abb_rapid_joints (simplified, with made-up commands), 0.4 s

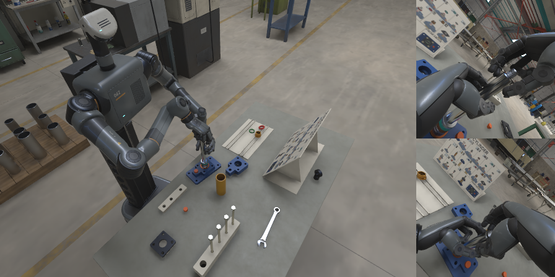R joints 64 29 -83 122 28 -97 102, 436 81 1018, 0 0 -100, 100 3 0, 39, tips 16 19 124, 26 74 125, 6 74 125, -13 40 66. L joints -12 42 -23 114 132 -22 -13, 438 63 961, 4 -100 -4, -100 -4 1, 28, tips 17 -25 124, 26 -69 125, 6 -69 125, -13 -40 67. Torso joints 758. Base. Camera 863 -628 1839, -35 62 -70, 90 44 -6
T_ROB_R: MoveAbsJ [63.7,29.5,-82.8,122.5,28.1,-96.5,102.3], v10, fine, tool0;
T_ROB_R: g_MoveTo 38.7;
T_ROB_R: Set_thumb [16.2,19.2,123.7];
T_ROB_R: Set_index [26.0,74.3,125.0];
T_ROB_R: Set_middle [5.6,74.4,124.6];
T_ROB_R: Set_ring [-13.1,40.5,66.1];
T_ROB_L: MoveAbsJ [-12.5,41.5,-22.8,113.8,131.7,-22.2,-12.6], v10, fine, tool0;
T_ROB_L: g_MoveTo 27.6;
T_ROB_L: Set_thumb [16.8,-24.8,123.7];
T_ROB_L: Set_index [25.5,-68.8,124.6];
T_ROB_L: Set_middle [5.6,-69.1,125.1];
T_ROB_L: Set_ring [-13.1,-40.0,66.6];
Set_torso [757.9];
Set_base [0.0,0.0,0.0];

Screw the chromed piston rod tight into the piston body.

T_ROB_R: MoveAbsJ [66.1,42.2,-84.9,127.2,31.1,-68.1,73.5], v150, fine, tool0;
T_ROB_R: g_MoveTo 38.6;
T_ROB_R: Set_thumb [16.3,19.3,123.7];
T_ROB_R: Set_index [26.0,74.4,125.0];
T_ROB_R: Set_middle [5.6,74.6,124.7];
T_ROB_R: Set_ring [-13.2,40.5,66.2];
T_ROB_L: MoveAbsJ [-12.5,41.3,-22.8,113.6,131.8,-22.5,-12.8], v10, fine, tool0;
T_ROB_L: g_MoveTo 27.8;
T_ROB_L: Set_thumb [16.7,-25.0,123.7];
T_ROB_L: Set_index [25.5,-69.3,124.5];
T_ROB_L: Set_middle [5.6,-68.9,125.0];
T_ROB_L: Set_ring [-13.1,-40.0,66.7];
Set_torso [758.9];
Set_base [0.0,0.1,0.0];
